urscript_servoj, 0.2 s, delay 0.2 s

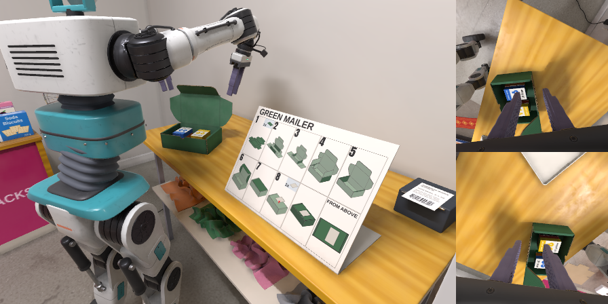R joints 104 25 -113 45 128 -87 -73, 603 -212 1021, -8 29 -95, -100 0 9, 44. L joints 86 19 -67 48 90 -99 -58, 599 132 1022, -8 -29 -95, 100 1 -9, 44. Torso joints 393. Base. Camera -468 -657 1264, 83 37 -42, 39 -92 -3
servoj([1.8080, 0.4383, -1.9743, 0.7884, 2.2406, -1.5129, -1.2809]) # right
rq_move(168) # right
servoj([1.4982, 0.3248, -1.1617, 0.8449, 1.5636, -1.7364, -1.0190]) # left
rq_move(167) # left
set_torso([0.393])
set_base([0.000, 0.000, 0.0000])

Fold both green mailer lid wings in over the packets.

servoj([1.7342, 0.3935, -1.9545, 0.7260, 2.2285, -1.5046, -1.3035]) # right
servoj([1.4564, 0.2783, -1.1746, 0.7937, 1.5359, -1.6978, -1.0357]) # left
set_base([0.000, 0.000, 0.0004])
